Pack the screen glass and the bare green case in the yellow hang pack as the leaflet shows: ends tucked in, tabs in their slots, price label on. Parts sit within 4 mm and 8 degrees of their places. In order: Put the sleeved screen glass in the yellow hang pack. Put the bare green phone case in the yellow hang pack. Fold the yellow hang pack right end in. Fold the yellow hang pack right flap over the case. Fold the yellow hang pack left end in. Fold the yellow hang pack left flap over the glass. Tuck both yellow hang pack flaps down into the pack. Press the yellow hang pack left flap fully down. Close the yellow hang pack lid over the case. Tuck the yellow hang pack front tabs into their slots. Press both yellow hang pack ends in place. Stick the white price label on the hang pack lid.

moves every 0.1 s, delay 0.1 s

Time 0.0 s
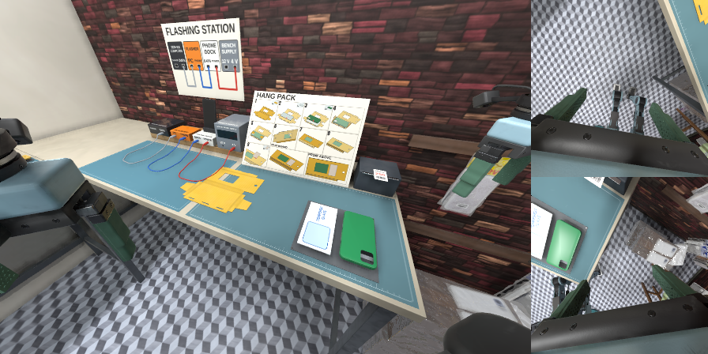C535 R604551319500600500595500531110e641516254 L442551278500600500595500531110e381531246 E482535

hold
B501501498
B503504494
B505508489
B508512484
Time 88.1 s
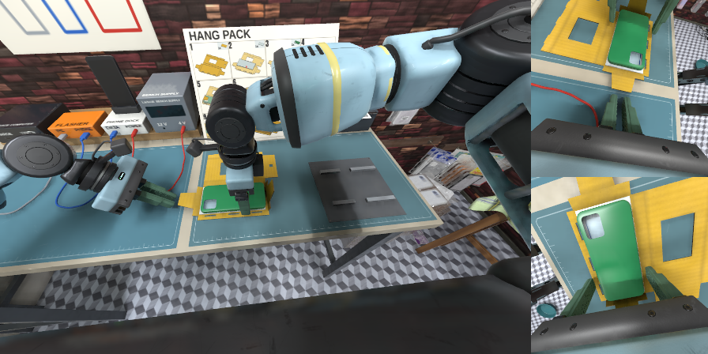C552 R488592310500600500491500600088e562518306 L444593306564577506509500400010e362536243 E494552

R500507501
R500507500
R500505500
hold
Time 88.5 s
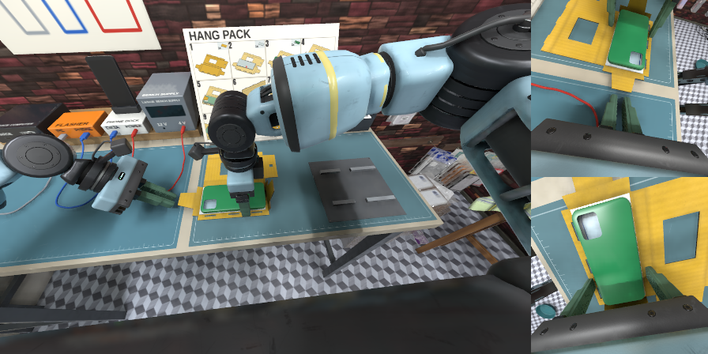C552 R488594310500600500491500600088e562520306 L444593306564577506509500400010e362536243 E494552

R500502500
hold
hold
L502501501500500505500
L504501501499500509500
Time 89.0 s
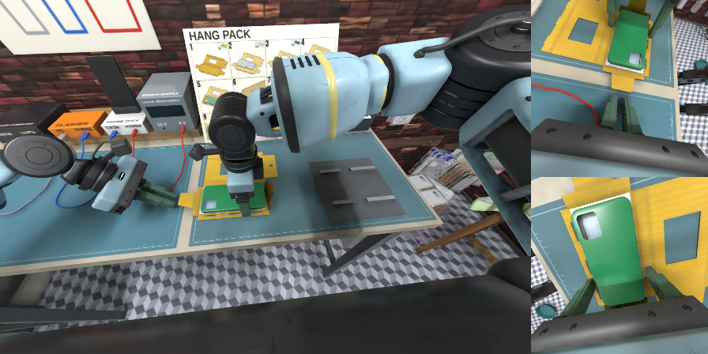C552 R488594311500600500491500600088e562520306 L444593306563577506509500400010e362536243 E494552

L506500501499500507500
L508500501500500504500
L509501501500500500500
L509500501500500497500
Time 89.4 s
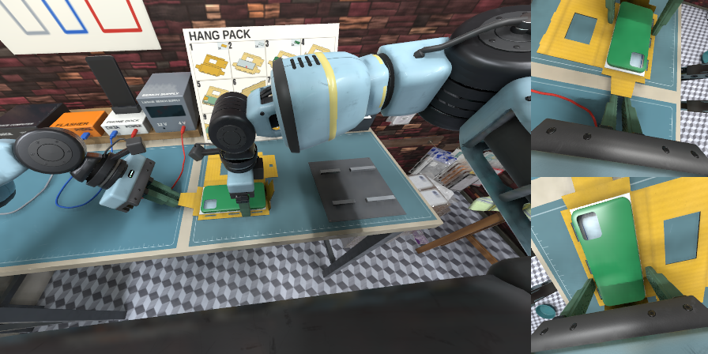C552 R488594311500600500491500600088e562520306 L447593307556582506509500400010e364534247 E494552

L508498501500500495500
L508496501501500495500
L508495501501500496500
L508496501
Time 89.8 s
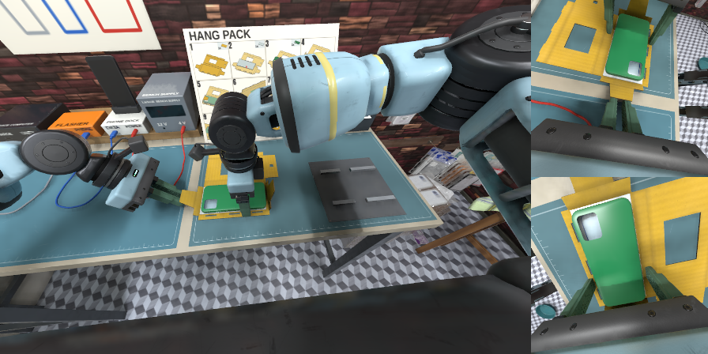C552 R488594311500600500491500600088e562520306 L450592307561579506509500400010e365535248 E494552

L508498501500500499500
L508499501
L507500501
L506500501500500501500
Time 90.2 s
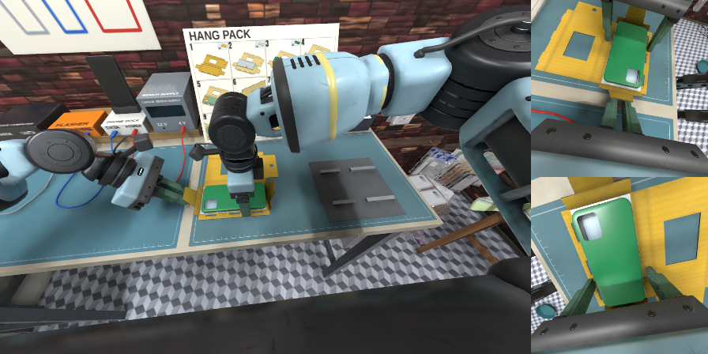C552 R488594311500600500491500600088e562520306 L454591307563578506509500400010e366535250 E494552

L506501500
L506501500
hold
hold
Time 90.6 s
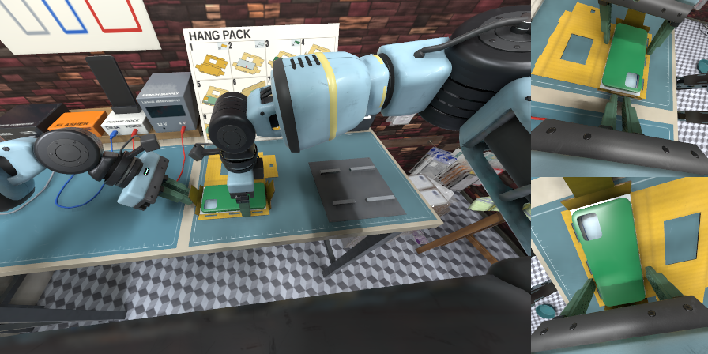C552 R488594311500600500491500600088e562520306 L456591308562578506509500400010e367534252 E494552

hold
L502500500
L504501501
L504501501
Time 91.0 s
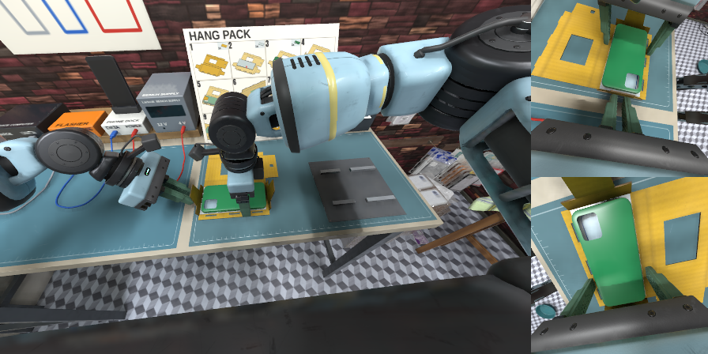C552 R488594311500600500491500600088e562520306 L456591308562578506509500400010e367534252 E494552

L504501501
L504501500
L504501500
L503502500
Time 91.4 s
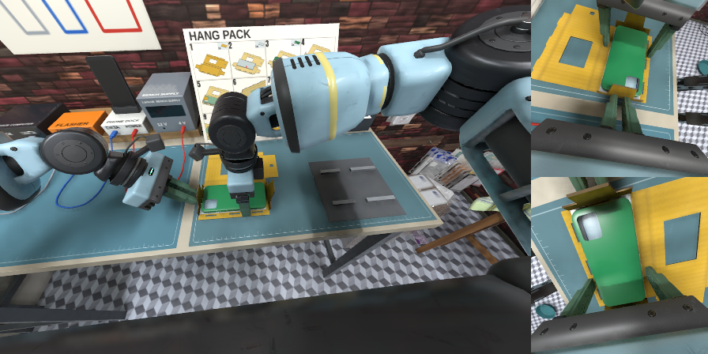C552 R488594311500600500491500600088e562520306 L458592308562578506509501400010e368534253 E494552

L503502500
hold
L501501500
hold
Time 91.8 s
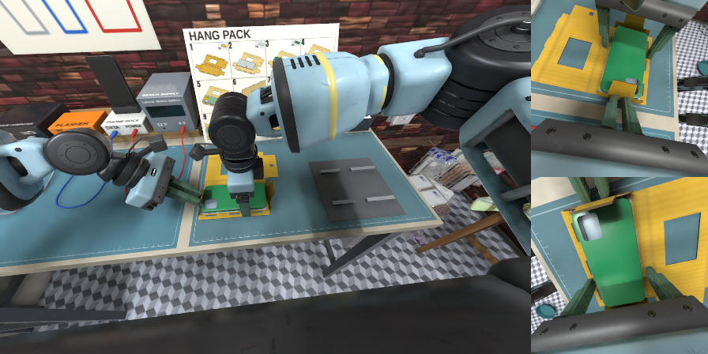C552 R488594311500600500491500600088e562520306 L459592308562578506509501400010e368534254 E494552

hold
hold
L499500500
L498499500
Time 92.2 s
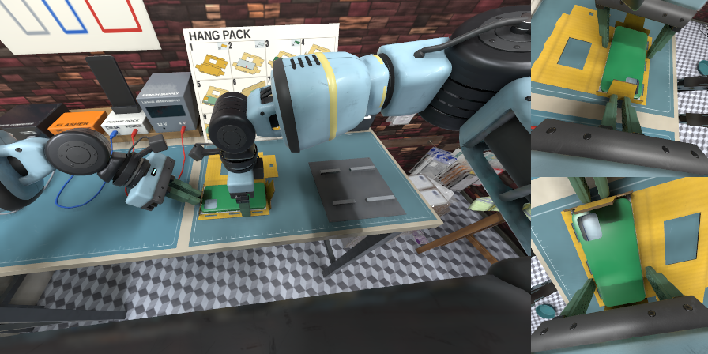C552 R488594311500600500491500600088e562520306 L459592308562578506509500400010e368534254 E494552

L497497500
L495496500
R500500500 L494495500
R500497500 L495495500
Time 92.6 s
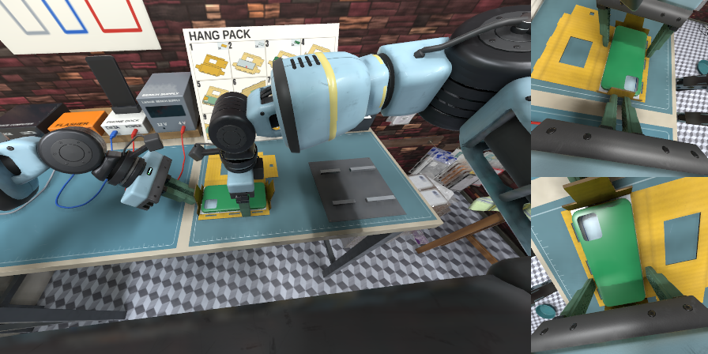C552 R488594311500600500491500600088e562520306 L457591307562578506509500400010e367534253 E494552

R501492500 L495495500
R502488499500500501500 L496495500
R502487499500500503500 L497495500
R502488500500500505500 L498496499
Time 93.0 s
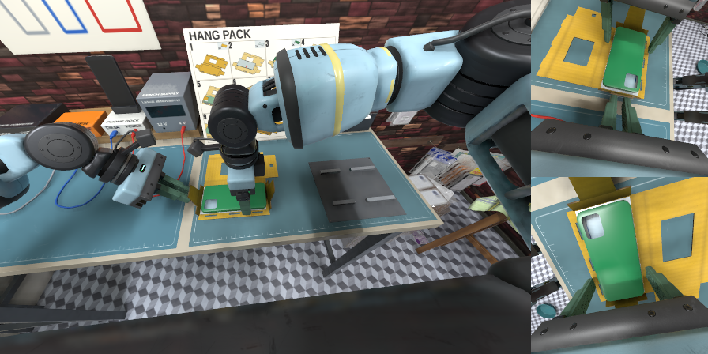C552 R488591310499600500491500600088e563519306 L455588307562578506509500400010e366534251 E494552

R502492501
L499499500
hold
hold
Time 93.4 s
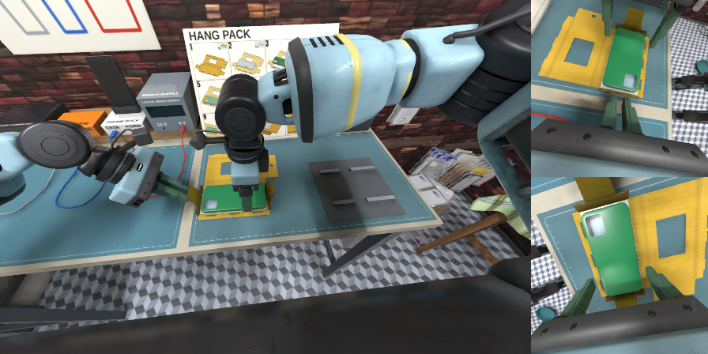C552 R489588310495600500491500600088e567518306 L455588307562578506509500400010e366534250 E494552

R505496500499500503460
R510491501499500505460
R515488501499500508460e530496496 L499500500e501494501
R518487501499500510460
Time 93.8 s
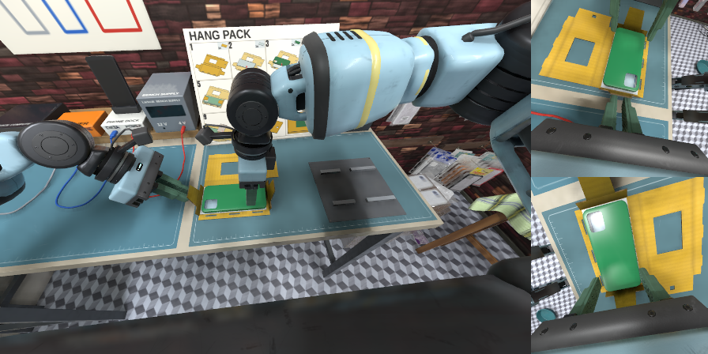C552 R491586311490599499491500600060e571518305 L454588307562578506509500400010e366534250 E494552

R520488501499500511460 L499499500
R519492502499500512472 L499499500
R518494502499500513500
R517495502499500514500
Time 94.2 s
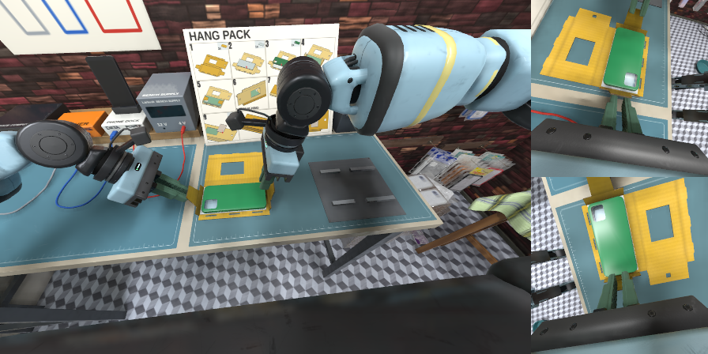C552 R500581311473596498491500600010e588519302 L454587307562578506509500400010e366532250 E494552

R517497502499500514500
R516502502498500514500
R512505501498500514500
R508507501499500513500
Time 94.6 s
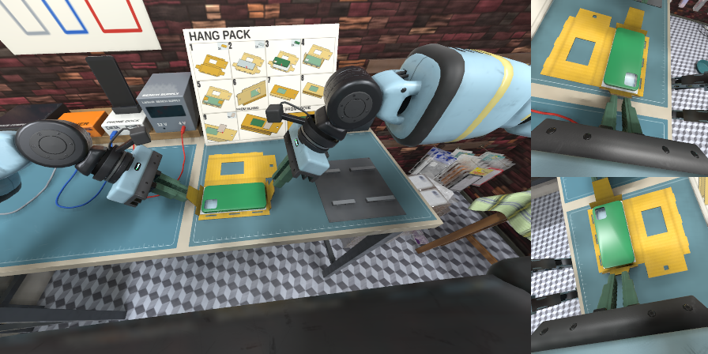C552 R507581312453588496491500600010e606527297 L454587307562578506509500400010e366532250 E494552

R503511501499500512500e519516489
R500514500499500510500
R497512500499500506500
R495509500
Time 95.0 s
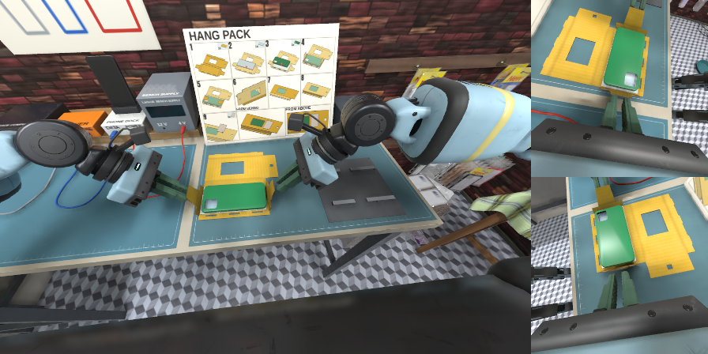C552 R508586312439579495491500600010e614534292 L454587307562578506509500400010e366532250 E494552

R496505500
hold
R500500500
hold
R499500500
R497499499 L502499500
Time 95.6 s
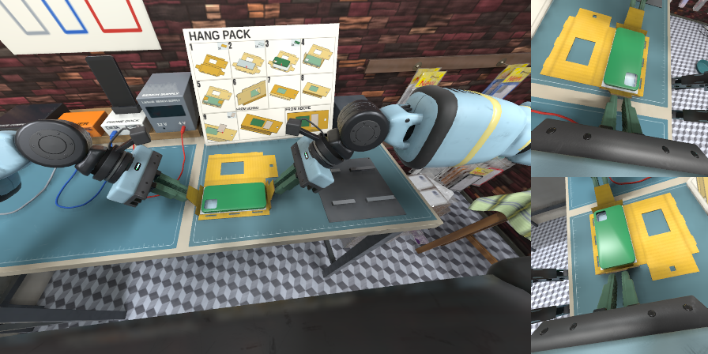C552 R507587312439579494491500600010e614536292 L454587307562578506509500400010e366532250 E494552

R494498499 L506499500
R493498499 L508498501
R493498499 L508498501
R492498499 L508498501
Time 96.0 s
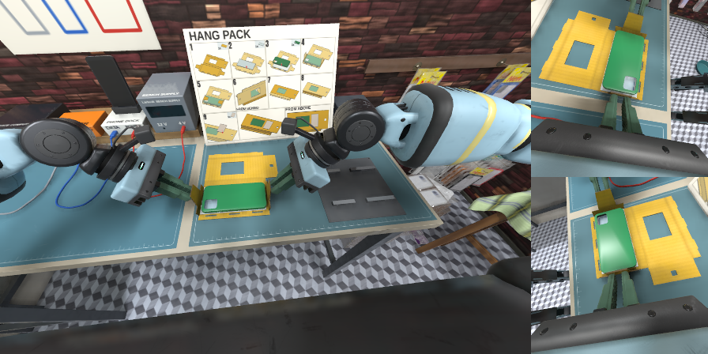C552 R504587312439579494491500600010e612536294 L456587307562578506509500400010e367532251 E494552

R490498499 L510499501
R489499499 L511500501500500499500
R489500500 L511501501500500496500
R490502500 L510501501500500494500
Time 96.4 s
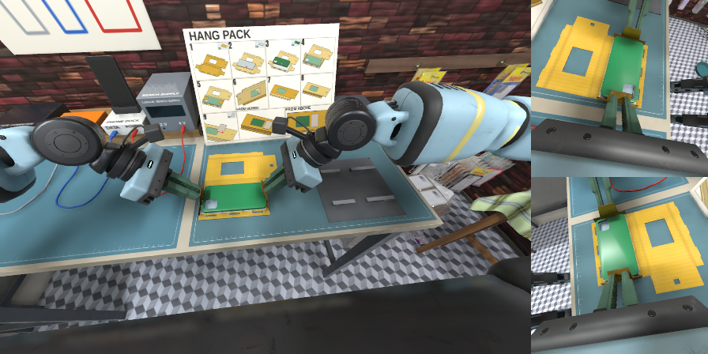C552 R500586311439579494491500600010e609536296 L460586308563578506509500400010e368532254 E494552

R490504499 L508502501501500494500
R493504499 L505504500501500494500
R495504499 L503504500500500495500
R497504500 L501504500500500497500
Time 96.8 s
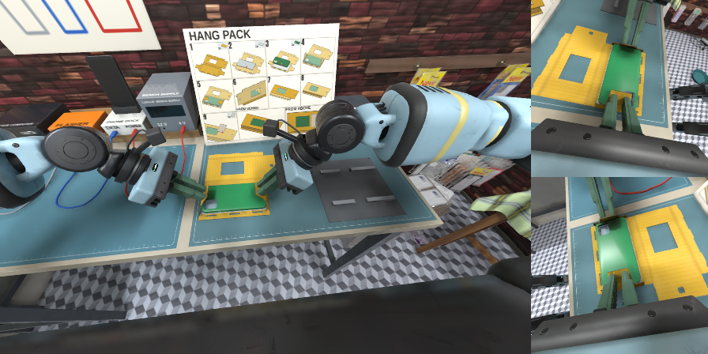C552 R496587311439579494491500600010e605536298 L463588308569572506509500400010e368535254 E494552

R499503500 L501504500
R500503500 L501504500
R500504500e499498500 L500504500
R500505500 L500504500
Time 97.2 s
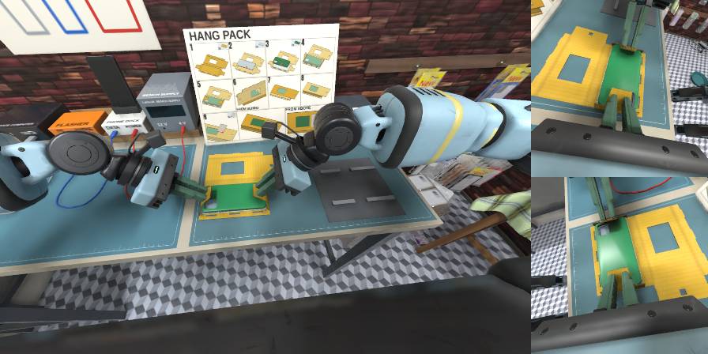C552 R496589311438579494491500600010e605537298 L464589308571570507509500400010e368537254 E494552

R500504500 L500504500
hold
hold
hold
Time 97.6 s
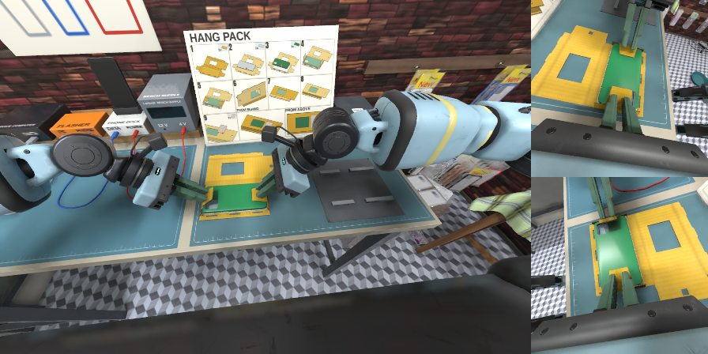C552 R496591311439579494491500600010e604537298 L464590309571570507509500400010e368537255 E494552

L499503499
R501500500 L498503499
R502499500 L498503500
R502500501 L498503500
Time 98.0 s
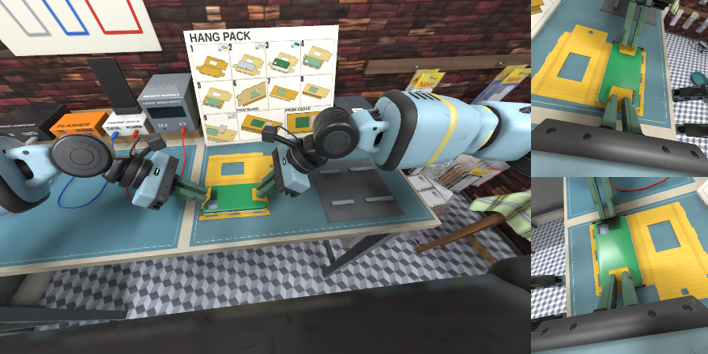C552 R496590311439579494491500600010e604537298 L463590308571570507509500400010e368537254 E494552

R502501501
R502501501 L499502500
R502502500 L499502500
L499502500
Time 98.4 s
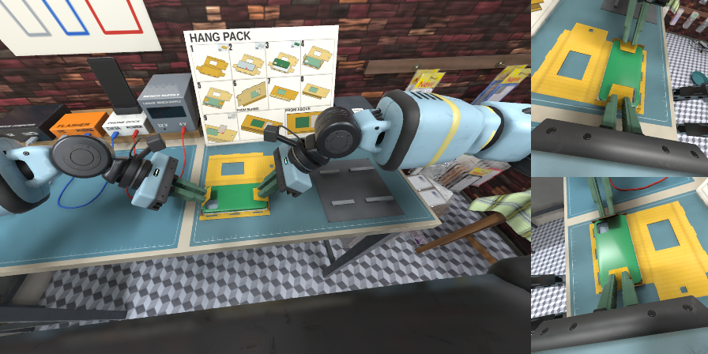C552 R497590312439579494491500600010e605537298 L463591308571570507509500400010e368538254 E494552

R501502500 L499502500
R501502500
L500502500
hold
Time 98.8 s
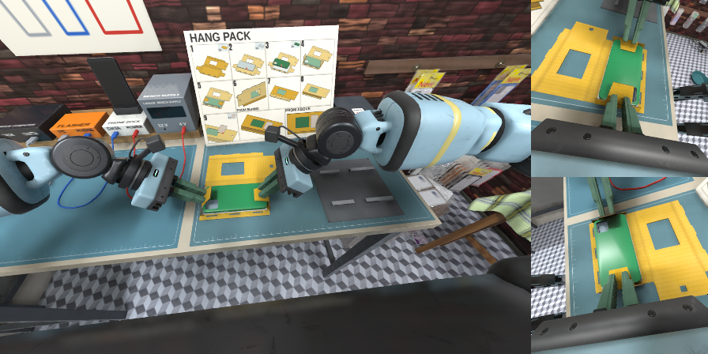C552 R497591312438579494491500600010e606538298 L462591308571570507509500400010e367538254 E494552

hold
L501499500
L501497500
L502494500
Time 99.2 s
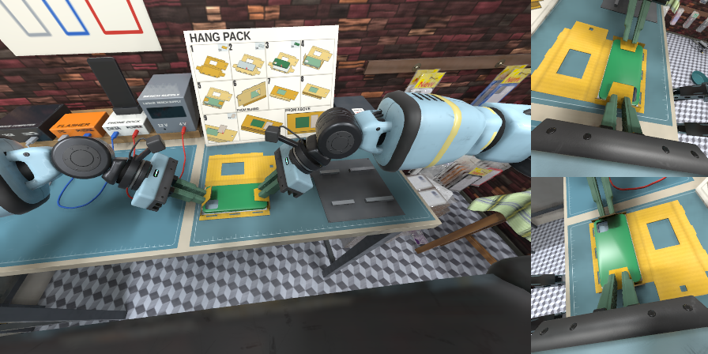C552 R497591312438579494491500600010e606538298 L462591308571570506509500400010e368538254 E494552

L503493501
L504493501
L505495501
L505498500
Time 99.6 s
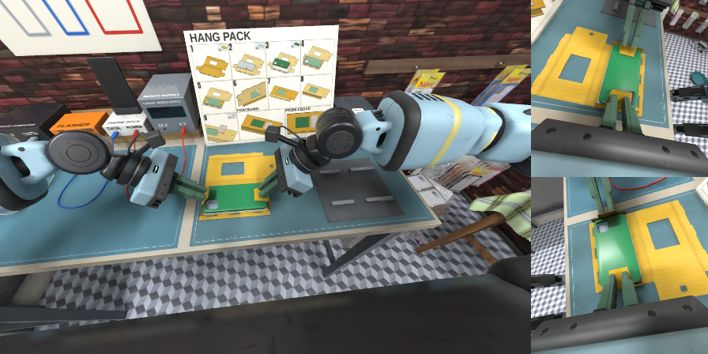C552 R497591312438579494491500600010e606538298 L464588309571570507509500400010e368537254 E494552

L505502501
L505504501
L504505501
L503506500
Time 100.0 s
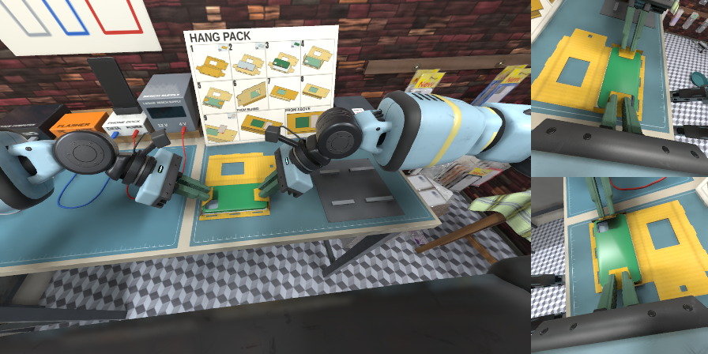C552 R497591312438579494491500600010e606538298 L466589309571570507509500400010e369537256 E494552

L502505500
L501504500
L501504500
R500502500
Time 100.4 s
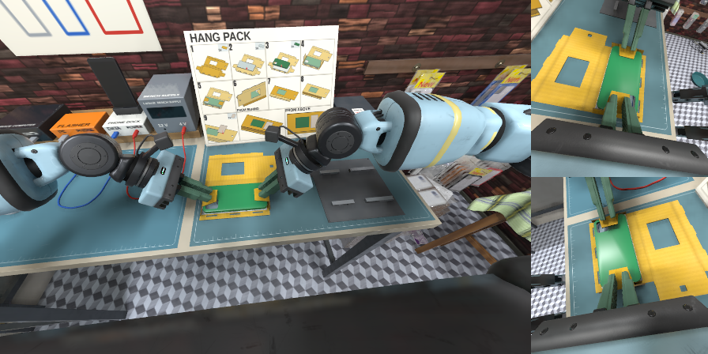C552 R497591312438579495491500600010e606538298 L466590309571570507509500400010e369537257 E494552

hold
hold
L501505500
L501506500
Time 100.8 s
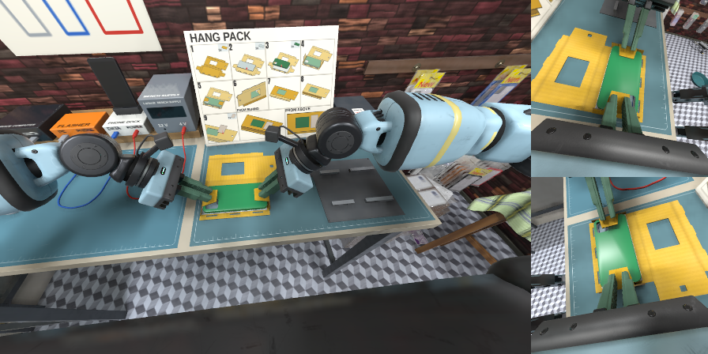C552 R497591312438579495491500600010e606538298 L466590309571570507509500400010e369537257 E494552

hold
L500506500
L499506500
L498506500
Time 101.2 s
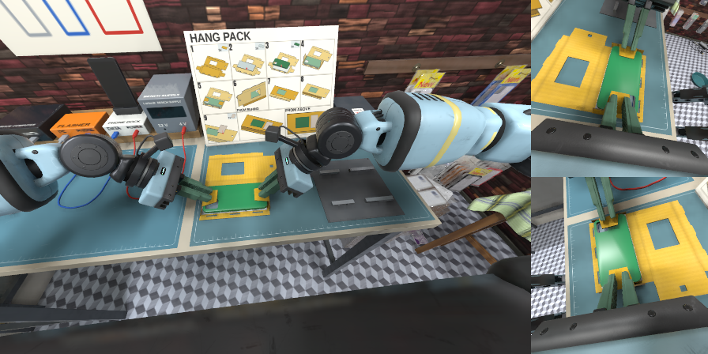C552 R497591312438579495491500600010e606538298 L466590309571570507509501400010e369538256 E494552

L497506500
L496506500
L496504499
L496504499
